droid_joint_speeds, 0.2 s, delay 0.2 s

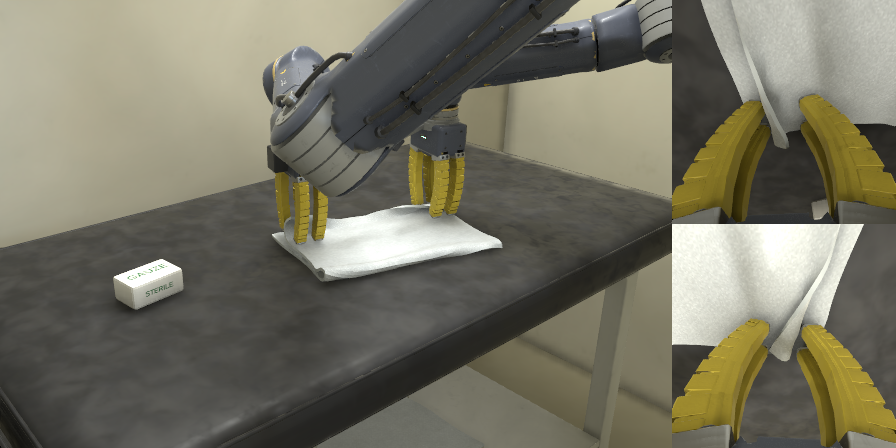R joints 56 -5 -79 51 84 -95 -6, 620 94 20, 0 0 -100, 100 0 0, 32. L joints 36 30 -37 74 79 -112 -32, 620 341 20, 0 0 -100, -100 0 0, 33. Camera -363 757 474, 83 -40 -38, -44 -90 0

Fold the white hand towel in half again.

[0.00, 0.00, 0.00, 0.00, 0.00, 0.00, 0.00, 0.71, 0.00, 0.00, 0.00, 0.00, 0.00, 0.00, 0.00, 0.70]
